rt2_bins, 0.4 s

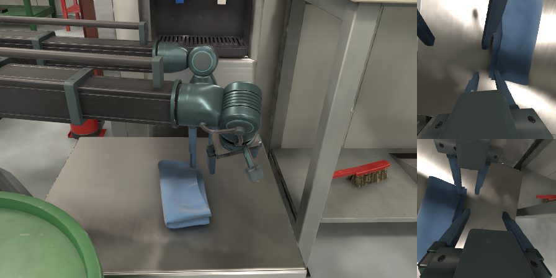R 532 -618 488, 42 36 -84, 81 -56 16, 76. L 532 -533 455, -15 -15 -98, -89 45 6, 35. Camera 56 -971 909, 64 57 -52, 68 -74 3

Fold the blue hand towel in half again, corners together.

0 128 128 128 128 128 128 13 128 128 130 117 131 128 144
